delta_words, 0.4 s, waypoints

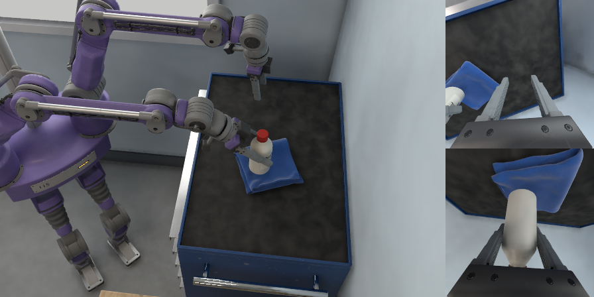R 118 1014 768, 76 65 -1, 2 0 100, 59. L 108 983 986, 13 98 14, 32 -17 93, 50. Camera 1134, 0 79 61, 100 0 0

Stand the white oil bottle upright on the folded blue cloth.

R right 26 down 27 away 29 tipaway 0 close 13 L right 0
